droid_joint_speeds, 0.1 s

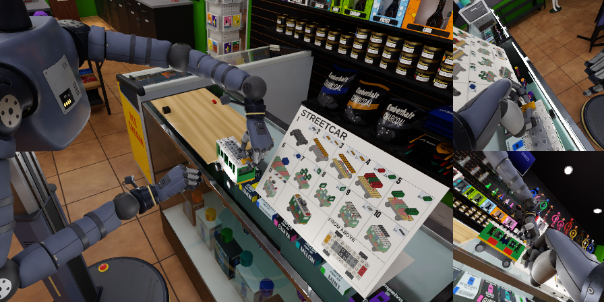R joints -3 34 -48 114 -93 -30 111, 452 -48 73, 79 36 -50, 45 21 87, 0, tips 21 44 80, 18 47 124, 6 43 74, -10 40 66, -22 39 60. L joints 76 16 -83 62 98 -64 -18, 589 -5 105, -28 4 -96, -43 89 16, 4, tips 17 -31 106, 19 -58 108, 7 -44 69, -10 -41 60, -22 -40 55. Torso joints 864. Base. Camera 511 -748 674, 2 82 -58, 100 -3 0

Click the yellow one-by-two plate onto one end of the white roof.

[0.00, 0.00, 0.00, 0.00, 0.00, 0.00, 0.00, 1.00, 0.000, 0.000, 0.000, 0.000, 0.000, 0.000, 0.000, 0.000, 0.000, 0.000, 0.000, 0.000, 0.000, 0.000, 0.000, 0.00, 0.00, 0.00, 0.00, 0.00, 0.00, 0.00, 0.97, 0.005, 0.007, 0.016, -0.005, -0.017, 0.010, 0.000, 0.000, 0.000, 0.000, 0.000, 0.000, 0.000, 0.000, 0.000, 0.000, 0.000, 0.000, 0.00]
